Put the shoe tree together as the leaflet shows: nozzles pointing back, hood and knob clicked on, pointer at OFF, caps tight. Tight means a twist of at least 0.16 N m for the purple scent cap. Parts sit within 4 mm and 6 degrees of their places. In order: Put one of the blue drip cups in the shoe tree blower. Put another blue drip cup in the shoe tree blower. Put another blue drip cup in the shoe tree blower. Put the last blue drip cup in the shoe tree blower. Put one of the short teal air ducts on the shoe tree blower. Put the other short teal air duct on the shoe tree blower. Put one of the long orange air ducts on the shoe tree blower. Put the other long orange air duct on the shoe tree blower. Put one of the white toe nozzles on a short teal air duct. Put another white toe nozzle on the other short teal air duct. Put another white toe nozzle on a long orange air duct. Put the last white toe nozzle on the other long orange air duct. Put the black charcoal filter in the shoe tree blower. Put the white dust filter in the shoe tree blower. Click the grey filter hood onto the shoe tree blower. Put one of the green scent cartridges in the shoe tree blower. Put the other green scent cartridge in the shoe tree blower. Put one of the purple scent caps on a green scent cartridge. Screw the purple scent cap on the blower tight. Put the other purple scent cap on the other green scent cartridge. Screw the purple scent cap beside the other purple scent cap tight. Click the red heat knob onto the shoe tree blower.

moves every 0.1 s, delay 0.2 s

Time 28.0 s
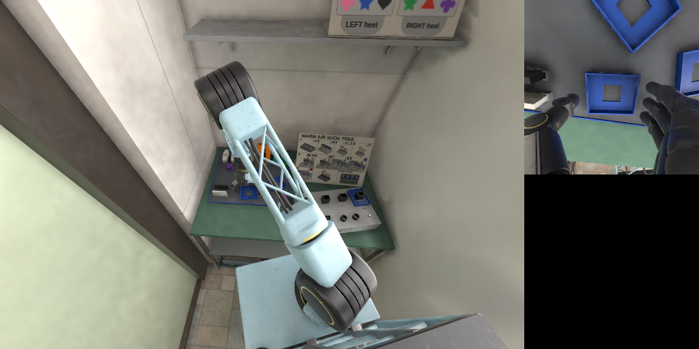C551 R482727405502600500600498507112t500431676i530566678m500566678r470566678e482556349

hold
R501500500
R501502500
R502505500
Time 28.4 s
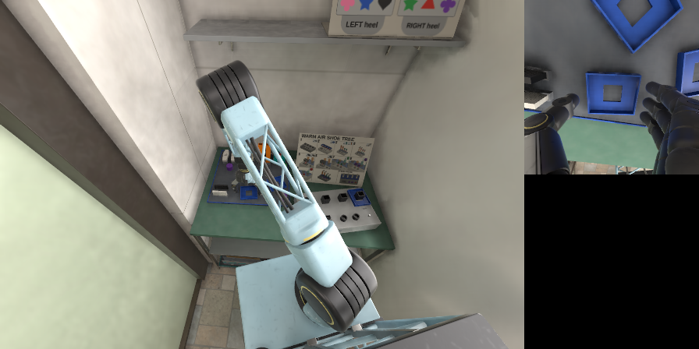C551 R482727405501600500600499507112t500431676i530566678m500566678r470566678e483556350

R502506501
R501506501
R501505501
R501506500
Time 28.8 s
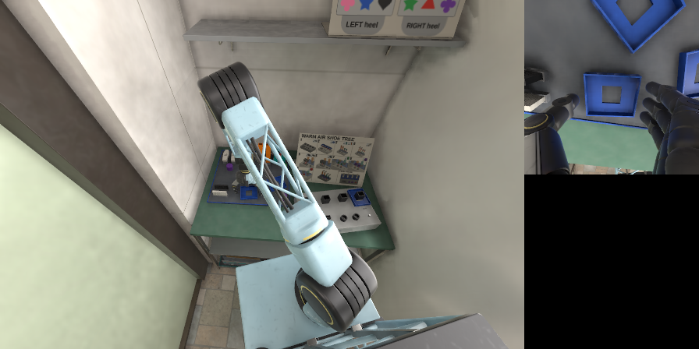C551 R482729405501600500600499507112t500431676i530566678m500566678r470566678e483557351

R501506500
R500506500500499500500
R500505500
hold
